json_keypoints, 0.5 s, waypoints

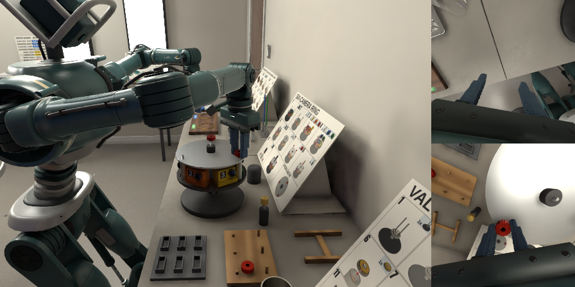R 494 -38 183, 0 0 -100, -60 80 0, 26. L 349 330 197, 0 0 -100, -51 -86 0, 62. Base. Camera 424 -774 505, 1 93 -37, 100 -2 -2
{"right": {"points": [494.6, -38.2, 303.0, 508.3, -56.5, 182.9, 480.6, -19.3, 183.1]}, "left": {"points": [349.2, 330.1, 317.2, 328.4, 294.3, 197.4, 370.1, 365.1, 197.1]}, "base": [0.0, 0.0, 0.000]}

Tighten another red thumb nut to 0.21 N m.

{"right": {"points": [494.3, -38.2, 302.9, 493.0, -56.8, 182.9, 495.8, -19.1, 183.0]}, "left": {"points": [349.1, 330.1, 317.3, 328.3, 294.4, 197.4, 370.0, 365.2, 197.2]}, "base": [-0.2, 0.0, 0.000]}
